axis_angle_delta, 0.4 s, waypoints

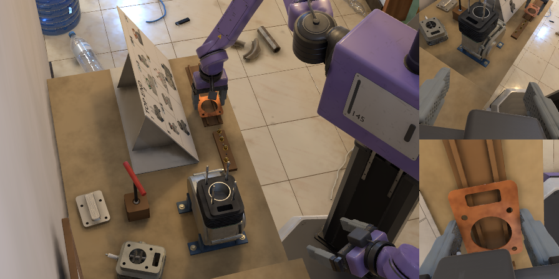R 82 -540 35, 1 0 -100, -82 57 0, 73. L 395 63 355, -10 -80 -59, -99 13 0, 94. Base. Camera 1100 268 1592, -47 -37 -80, -66 75 5

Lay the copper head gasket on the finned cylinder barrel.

right position: 4.8 2.2 8.1; rotation: 0.00 0.01 -1.00 26.9; gripper: 6.9
left position: 0.0 0.0 0.0; rotation: -0.92 0.39 0.04 0.1
base: 0.0 0.0 0.0
